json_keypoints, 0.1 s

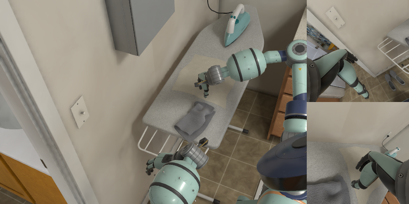R 494 -464 952, 0 0 -100, 62 -78 1, 40, tips 15 19 125, 21 74 126, 4 74 125, -13 75 122. L 426 52 1061, 0 0 -100, -100 0 0, 96, tips 15 12 123, 21 -106 124, 4 -106 125, -13 -107 122. Camera 117 577 2097, 36 -57 -74, -89 -45 -8
{"right": {"points": [493.3, -463.4, 1071.5, 475.1, -440.3, 951.3, 512.7, -487.5, 951.7], "thumb": [15.0, 19.0, 124.5], "index": [21.0, 74.2, 125.6], "middle": [4.0, 74.5, 125.5], "ring": [-12.7, 74.8, 121.7]}, "left": {"points": [426.5, 51.8, 1181.2, 368.5, 52.0, 1061.2, 484.5, 52.0, 1061.2], "thumb": [15.0, 12.0, 123.1], "index": [21.1, -105.6, 124.2], "middle": [4.0, -106.2, 125.3], "ring": [-12.6, -106.9, 121.5]}}

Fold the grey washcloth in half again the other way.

{"right": {"points": [496.1, -466.6, 1081.3, 480.3, -442.5, 961.0, 514.9, -491.8, 961.7], "thumb": [15.0, 18.2, 124.5], "index": [21.1, 74.1, 125.6], "middle": [4.7, 74.3, 125.5], "ring": [-13.1, 74.2, 122.3]}, "left": {"points": [426.2, 51.6, 1181.2, 368.3, 51.8, 1061.2, 484.3, 51.7, 1061.2]}}
